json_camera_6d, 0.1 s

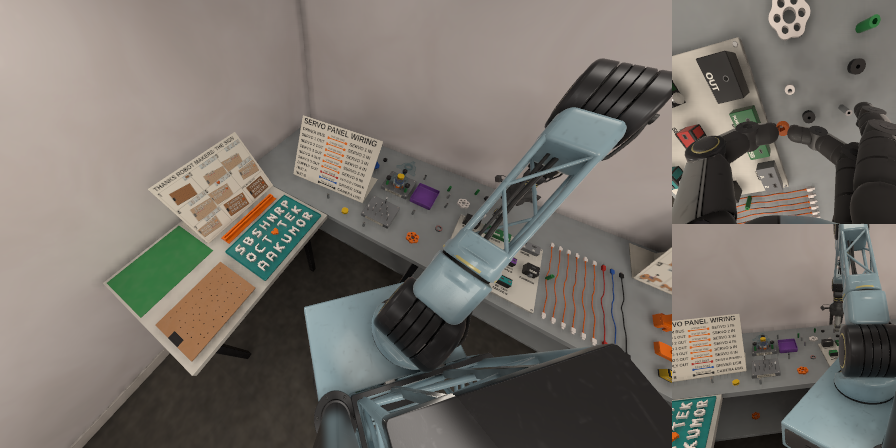R 724 -55 990, 1 55 84, 76 -55 35, 10, tips 0 -19 158, 30 99 175, 0 14 160, -30 106 172. Base. Camera 871, 0 -56 -83
{"arm": {"position": [0.724, -0.055, 0.990], "rotation": [-0.651, -0.630, 0.424, 0.759, -0.548, 0.350], "gripper": 0.010, "thumb": [0.000, -0.019, 0.158], "index": [0.030, 0.099, 0.175], "middle": [0.000, 0.014, 0.160], "ring": [-0.030, 0.106, 0.172]}, "base": [0.000, 0.000, 0.000]}

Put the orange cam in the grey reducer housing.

{"arm": {"position": [0.663, -0.065, 0.986], "rotation": [-0.624, -0.652, 0.432, 0.782, -0.522, 0.341], "gripper": 0.000, "thumb": [0.000, -0.012, 0.155], "index": [0.030, 0.097, 0.176], "middle": [0.000, 0.004, 0.155], "ring": [-0.030, 0.103, 0.173]}, "base": [0.000, 0.000, 0.000]}
